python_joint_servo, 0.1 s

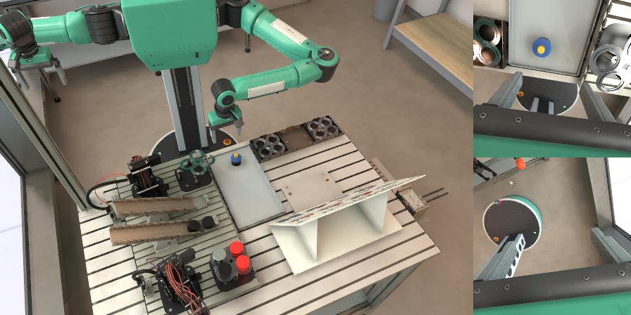R joints 110 98 -76 134 -67 116 -139, 295 -449 1169, -1 -1 -100, 0 -100 1, 110. L joints 78 38 -86 121 -100 92 -88, 465 119 952, 0 0 -100, 18 -98 0, 85. Torso joints 660. Base. Camera 1331 -14 1926, -61 12 -78, 21 98 -1
right.servo_j([1.913, 1.717, -1.320, 2.345, -1.169, 2.029, -2.428])
right.gripper.move(0.110)
left.servo_j([1.358, 0.672, -1.498, 2.105, -1.748, 1.603, -1.541])
left.gripper.move(0.085)
torso.move(0.660)
base.move(0.000, 0.000, 0.000)

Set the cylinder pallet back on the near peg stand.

left.servo_j([1.358, 0.671, -1.494, 2.107, -1.749, 1.601, -1.521])
